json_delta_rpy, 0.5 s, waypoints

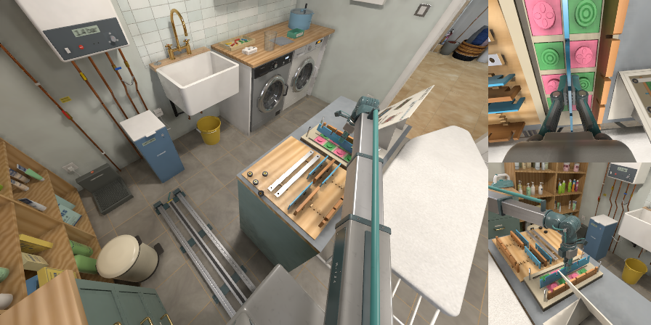R 873 368 926, 5 7 -100, 100 -4 5, 4. Base. Camera 6 225 1613, 42 45 -79, 73 -68 0

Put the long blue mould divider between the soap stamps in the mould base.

{"arm": {"position": {"x": -4.8, "y": -0.4, "z": -4.0}, "rotation": {"roll": 0.4, "pitch": 0.0, "yaw": 0.0}, "grip": 0.00}}
